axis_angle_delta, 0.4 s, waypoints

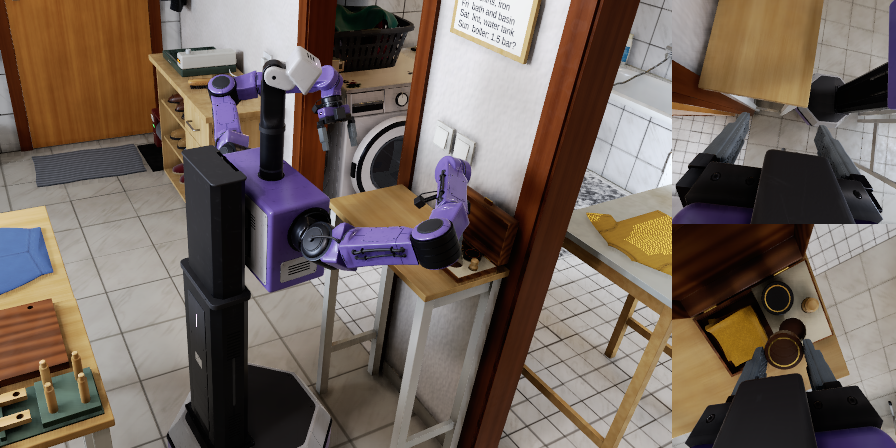R 467 -274 88, 16 -5 -99, -32 -95 -1, 53. L 434 244 153, -4 -50 -86, -100 7 0, 94. Base. Camera -653 -1276 1011, 50 69 -53, 83 -55 8

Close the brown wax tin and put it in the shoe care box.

right position: 0.2 -2.0 -0.8; rotation: -0.86 0.14 -0.49 0.6; gripper: 4.3
left position: 0.0 0.1 -0.1
base: 0.0 0.0 0.0
